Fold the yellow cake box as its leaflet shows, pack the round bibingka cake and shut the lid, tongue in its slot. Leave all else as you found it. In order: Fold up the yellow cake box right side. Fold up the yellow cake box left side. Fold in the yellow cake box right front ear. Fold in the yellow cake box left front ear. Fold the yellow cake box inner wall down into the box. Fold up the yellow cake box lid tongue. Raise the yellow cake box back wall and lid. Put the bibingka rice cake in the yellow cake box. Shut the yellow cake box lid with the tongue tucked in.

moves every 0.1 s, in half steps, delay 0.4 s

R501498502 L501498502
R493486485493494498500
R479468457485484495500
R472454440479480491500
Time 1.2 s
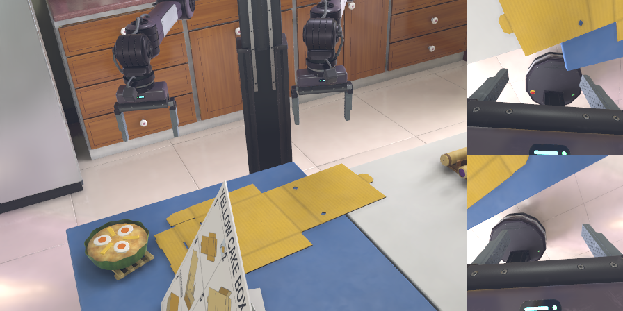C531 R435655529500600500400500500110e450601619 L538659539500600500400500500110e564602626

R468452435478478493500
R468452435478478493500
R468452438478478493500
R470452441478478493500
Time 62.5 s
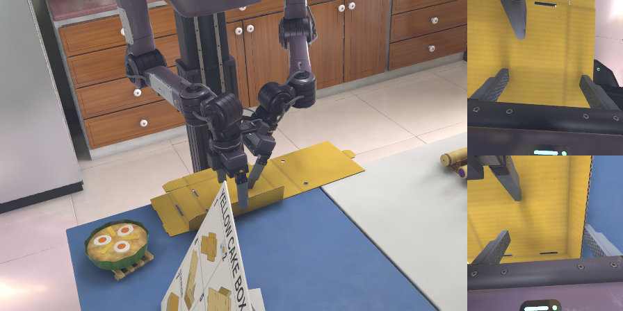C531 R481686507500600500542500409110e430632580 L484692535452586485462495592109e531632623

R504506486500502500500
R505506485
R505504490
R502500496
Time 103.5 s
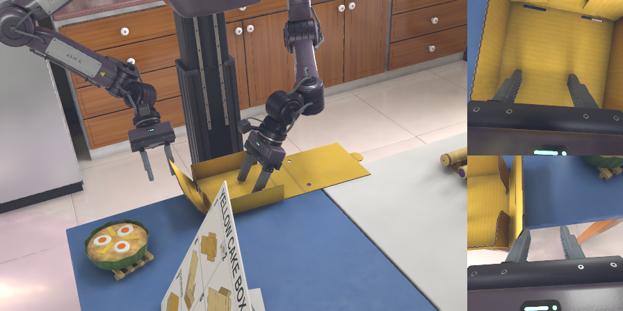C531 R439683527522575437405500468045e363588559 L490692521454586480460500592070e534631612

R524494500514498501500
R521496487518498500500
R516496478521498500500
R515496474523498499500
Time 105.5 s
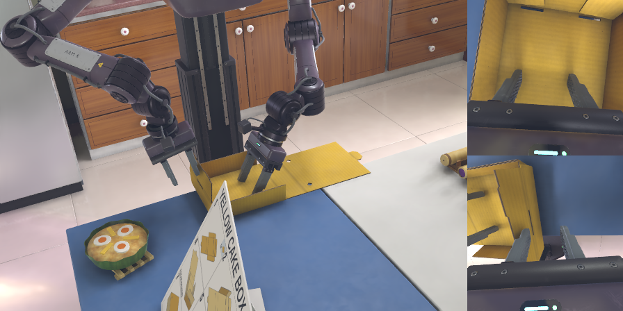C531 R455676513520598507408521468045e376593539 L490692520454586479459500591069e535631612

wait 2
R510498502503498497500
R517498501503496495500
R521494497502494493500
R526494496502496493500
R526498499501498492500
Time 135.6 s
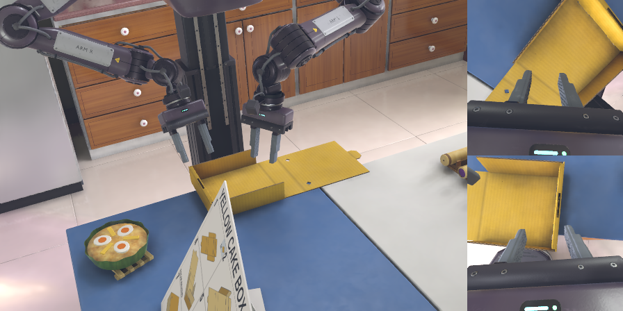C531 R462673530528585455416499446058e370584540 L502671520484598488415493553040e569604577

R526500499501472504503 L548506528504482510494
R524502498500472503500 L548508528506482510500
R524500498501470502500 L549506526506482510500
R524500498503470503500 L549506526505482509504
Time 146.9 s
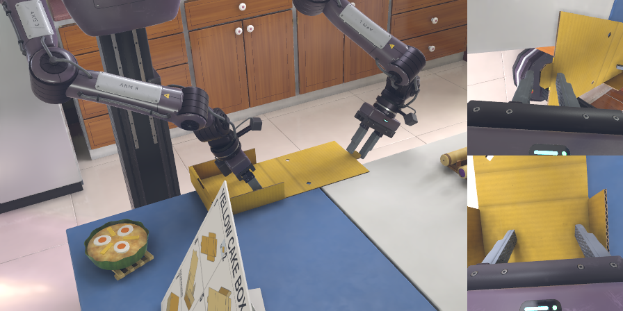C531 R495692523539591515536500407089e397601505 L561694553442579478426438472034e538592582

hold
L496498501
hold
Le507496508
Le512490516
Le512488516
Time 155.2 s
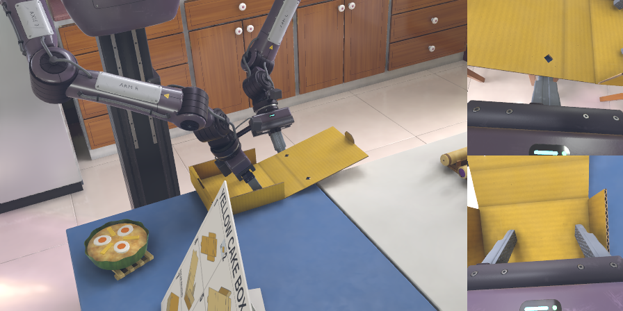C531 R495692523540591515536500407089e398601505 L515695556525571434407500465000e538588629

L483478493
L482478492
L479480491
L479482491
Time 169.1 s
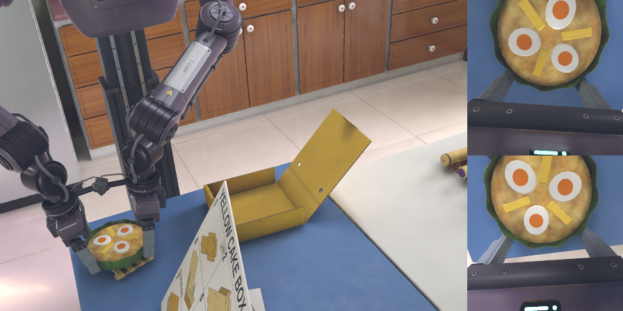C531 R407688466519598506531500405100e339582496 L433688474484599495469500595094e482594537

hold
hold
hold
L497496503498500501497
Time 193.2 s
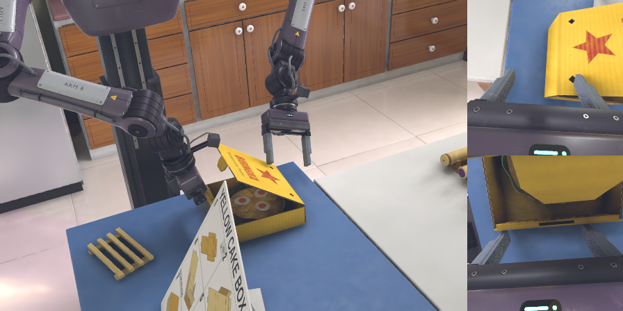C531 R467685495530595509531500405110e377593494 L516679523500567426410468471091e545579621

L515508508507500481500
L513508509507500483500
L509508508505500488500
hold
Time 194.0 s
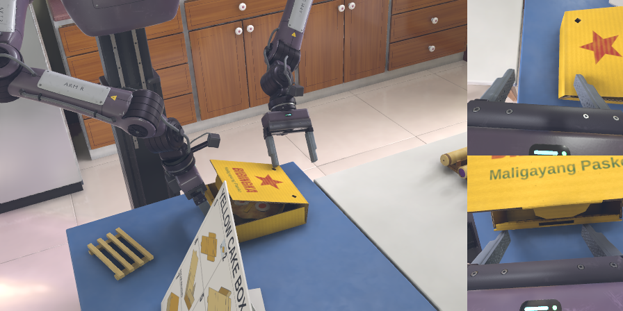C531 R467685495530595509531500405110e377593494 L520680525512569429406486470090e544580620

L489502499500500506500
L476502497497500515500
L469502495496500520500
L467500492494500521500
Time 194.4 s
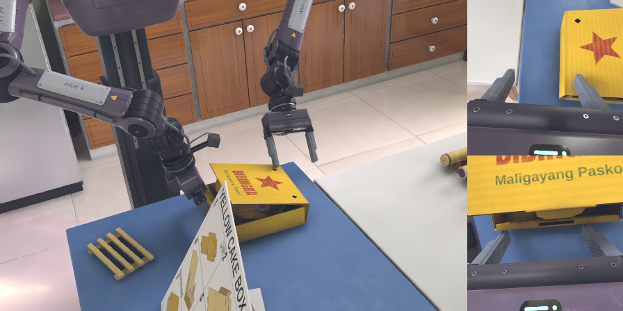C531 R467685495530595509531500405110e377593494 L520680525513569429406486470090e544580620

L468500491493500522500
L476502494493500519500
L490506498495502515500
L501508502496502511500
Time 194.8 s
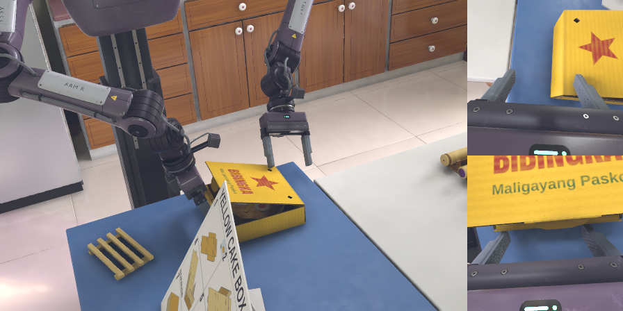C531 R467685495529595509531500405110e376593494 L516680524505568427408474470090e544580620

L510508505
L517508507
L517506507
L515508505e505498493
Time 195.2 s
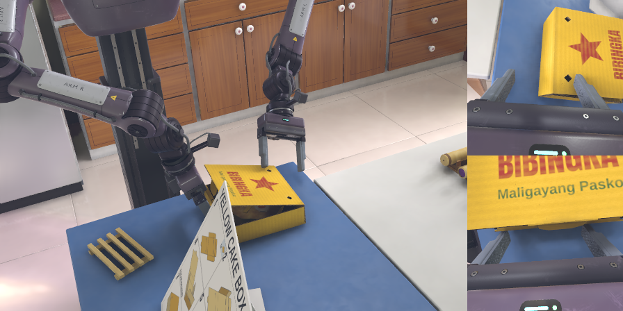C531 R467685495529595509531500405110e376593494 L512681522495565424413460472090e544582620

L514508507
L514508507
L511506506
L511506506
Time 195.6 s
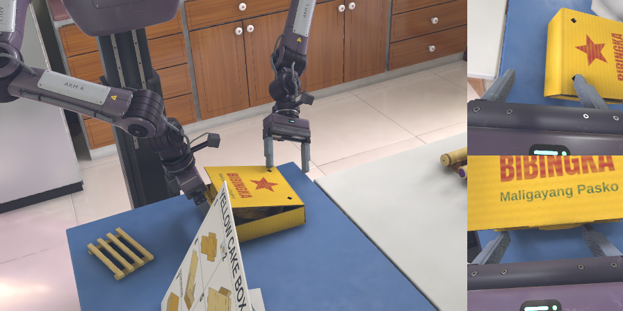C531 R467685495529595509531500405110e377593494 L515683523494564424413459472090e544581621

L507506505
hold
hold
L492496499505500490500
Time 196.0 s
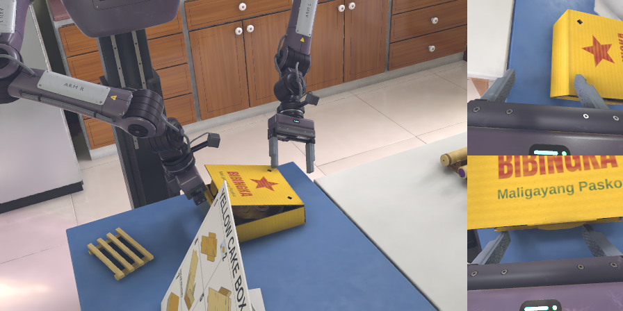C531 R467685495529595509531500405110e376593494 L518684524494564423414458472091e544580620

L478486496507500486500
L465482490
L457482487500500494500
L453486485
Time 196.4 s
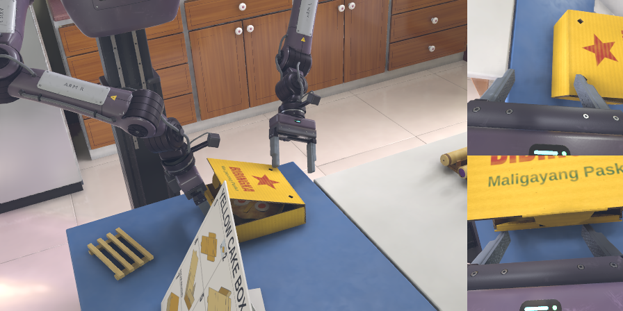C531 R467685495530595509531500405110e376593494 L519683524494564423413458472091e545580620

L454490487
L461492489
L465496490
L472500492
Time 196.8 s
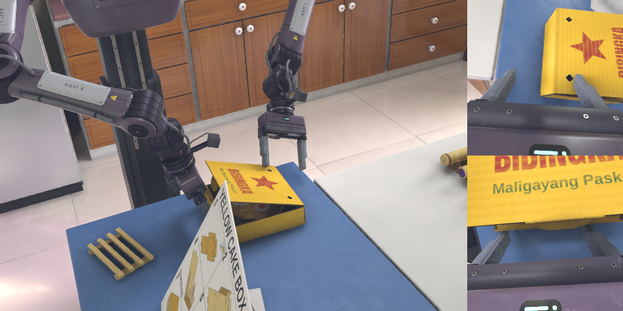C531 R467685495529595509531500405110e376593494 L512680522498566425411464471090e544581620

L478500496
L489500499
hold
hold
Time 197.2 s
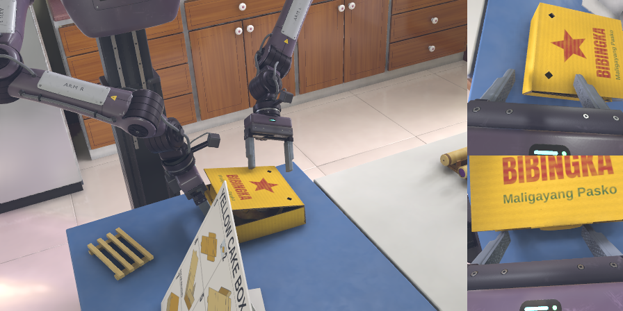C531 R467685495529595509531500405110e376593494 L504679520498566425411464471090e543585618

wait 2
R496484498e500486494 L498500501
R493472498 L498502501
R494466500
R498470504 L497502500
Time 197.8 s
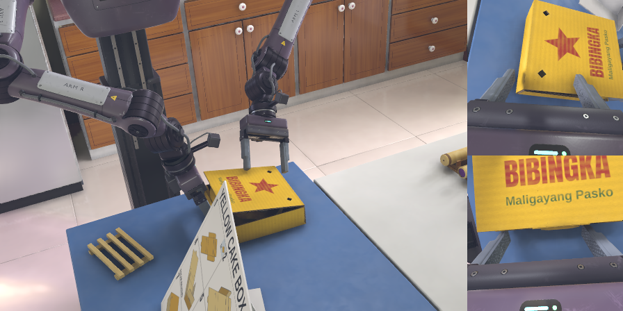C531 R467685495529595509531500405110e376593494 L502679519498566425411464471090e543587617

R507480502 L498502501
R511494504 L501502502
R512498505 L503502503
R510498505 L503502503
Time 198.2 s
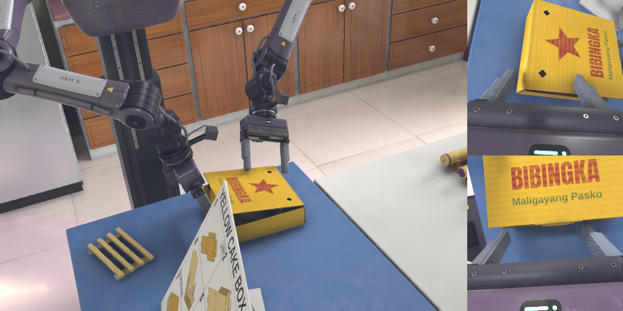C531 R466680495530595509531500405110e375590492 L502680519498566425411464471090e543587617

R505498503 L503500503
R503498503
L498500501
hold
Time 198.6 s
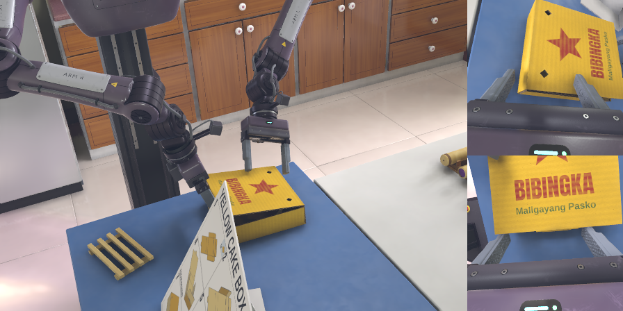C531 R469678496530595509531500405110e377590492 L503680519498566425411464471090e543587617

hold
R498502501 L498502501
R498504501 L498504501
R498504501 L498506501
R498504501 L498506501
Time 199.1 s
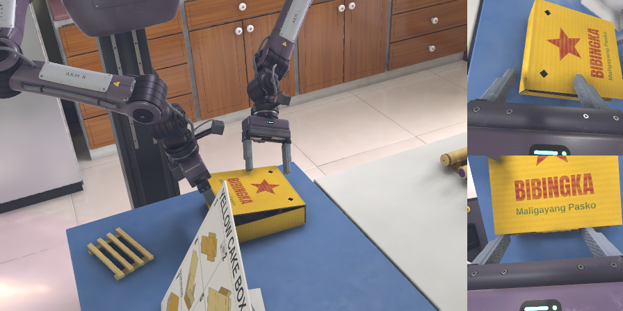C531 R470678496529595509531500405110e378590492 L503680519498566425411464471090e543586617

R498502501 L497506503
R497502503 L497506503
hold
hold
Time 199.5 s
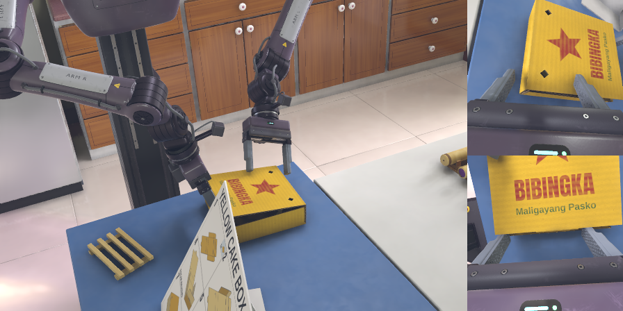C531 R470679496529595509531500405110e378590493 L503681519498565424411464471090e543587617

hold
L498504501
R497498500
L497506503
hold
L497506503
hold
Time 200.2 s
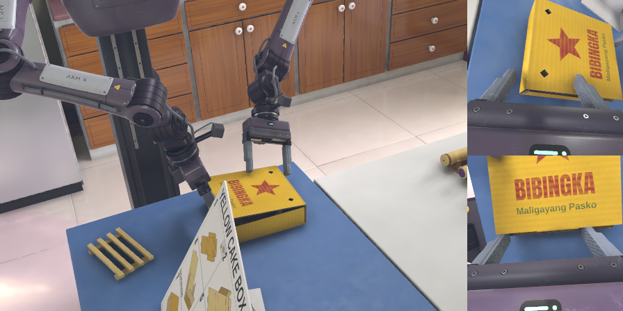C531 R469680496529595509531500405110e378591493 L503681519497565424411463472090e542587617

hold
R494496500 L497508503
R492496499 L497510503503500497500
R490496498 L497512503
R490494498
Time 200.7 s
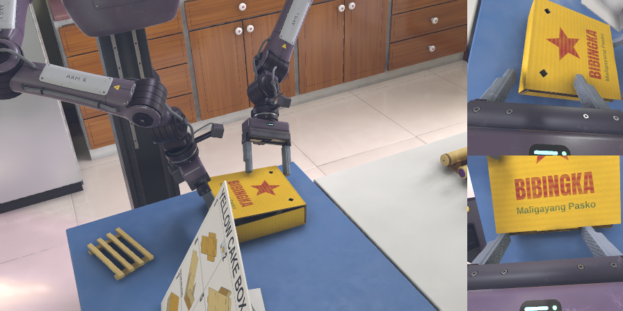C531 R469680496529595509531500405110e378591493 L503682519497565424412463472091e542588617

R490492498 L497510503
R492492499 L498508501
R492492499 L498510504
R493492498 L498512504
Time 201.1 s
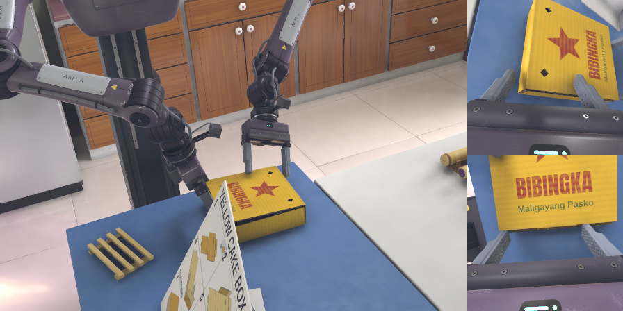C531 R468680495530595509531499405110e377590493 L503683519497565424412463471090e542588617

R494494500
R497494500 L500514503
R497496500
hold
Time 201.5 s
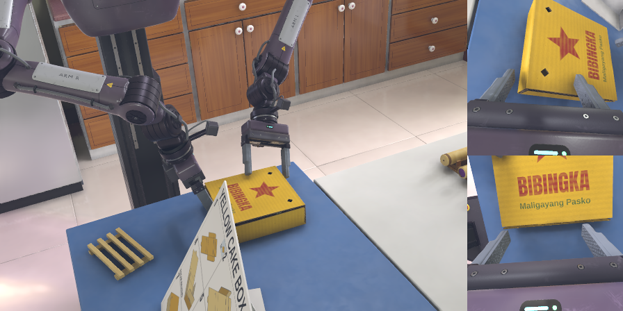C531 R467678495530595509531500405110e375590492 L502683519497565424412462472091e542589617

hold
hold
hold
hold
hold
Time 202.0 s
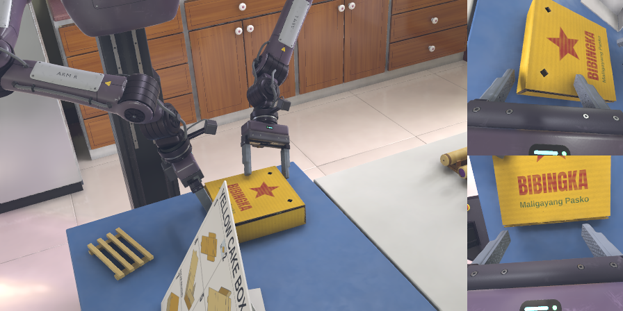C531 R466677495530595509531500405110e375589492 L502683519496564423412461472091e542589616

R500500500
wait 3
L500514506
L500516506
L500518506
hold
L501518507
hold
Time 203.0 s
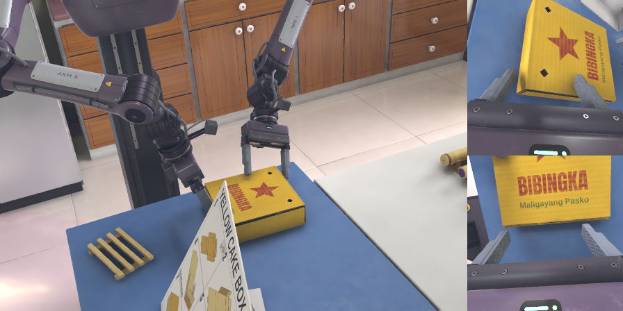C531 R466677495530595509531500405110e375589492 L502683518496564423412462472091e541589616

hold
L501512507
L501508507
L502500506
L504494505
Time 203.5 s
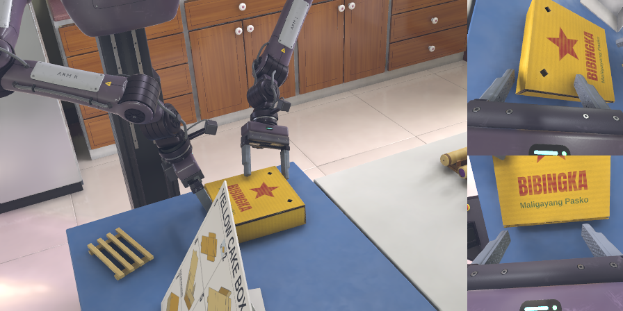C531 R466677495530595509531500405110e375589492 L502684518496564423412461472091e541590616

L504486505
L501478504
L498484504
hold
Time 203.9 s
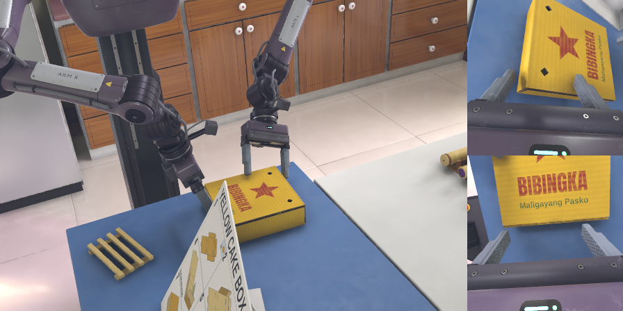C531 R466677495530595509531500405110e375589492 L502683519497565424412463472090e542589617

L497498500
hold
hold
hold
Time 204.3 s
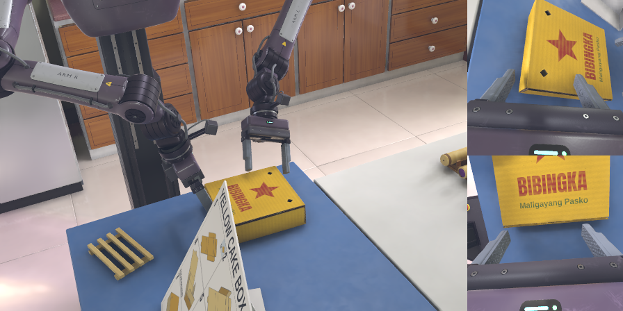C531 R466677495530595509531500405110e375589492 L503681520498566425411464471090e543587618

R485478505 L499472514500500500509
R472458508 L501446528502500499512
R465452514498508501500 L499444535509502498500
R458460525500516503500 L497456537515504495514
R457462527501520502500 L499460535517504496500
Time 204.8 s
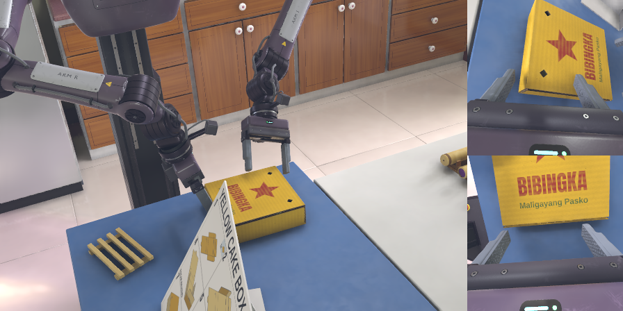C531 R466677495530595509531500405110e375589492 L503680520498566425411464471090e543587618

R456462525501522502500 L499462535519504497503
R457460527500520503500 L499462535519506494500
R455460528500520503500e469482498 L499460535519506494503
R457460527500520503500 L497460537519506497500
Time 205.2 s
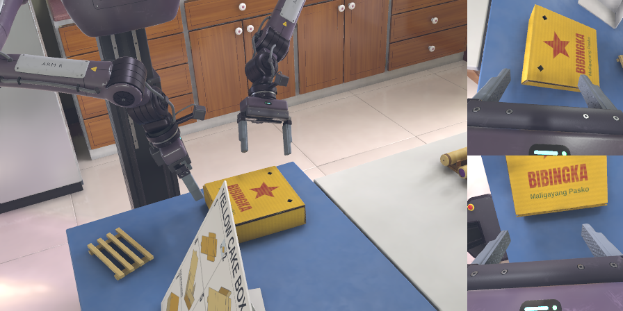C531 R460668498529595507525499403110e367587491 L503670527498570429410468470104e545575623

R460462524500518503500 L499464535517504496500
R473478515501512502500 L498478523510502496500
R488492505500504500500
R498500501
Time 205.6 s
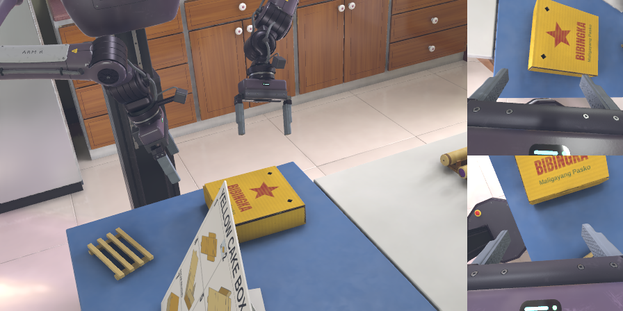C531 R450660504529596503509500400110e358584491 L503661534498580440408475470110e546563626

hold
L498498501
hold
R497498503
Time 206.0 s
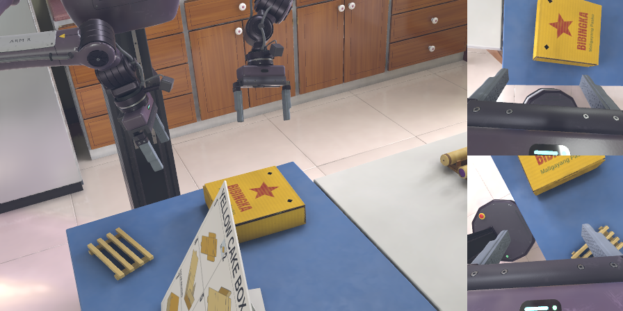C531 R445654507528596500500500400110e354582491 L503656539499585447407479470110e546557628

R497498503
hold
hold
hold
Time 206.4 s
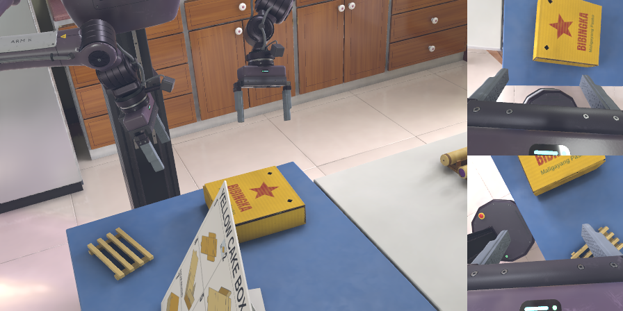C531 R445655507528596500500500400110e354582491 L503656539498585447407479470110e546557628

hold
hold
hold
hold
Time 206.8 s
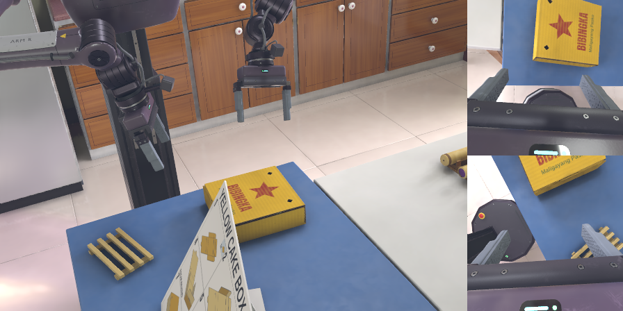C531 R445654507528596500500500400110e354582491 L503656539498585447407479470110e546557628

hold
hold
hold
hold
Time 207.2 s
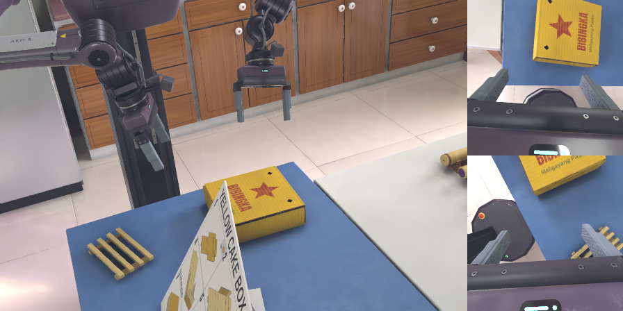C531 R445654507528596500500500400110e354582491 L503656539498585447407479470110e546557628

hold
hold
hold
hold
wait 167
done
